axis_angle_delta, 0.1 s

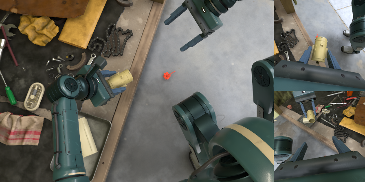R 407 103 474, -1 76 -65, 100 1 0, 85. L 371 324 418, 2 -61 -79, -100 -7 4, 50. Camera 183 346 1148, 18 -9 -98, -45 -89 0

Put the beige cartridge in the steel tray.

right position: 0.0 -1.7 0.4; rotation: 0.13 0.77 0.62 0.2
left position: -3.0 3.6 -1.6; rotation: 0.95 0.26 0.19 13.0; gripper: 4.0
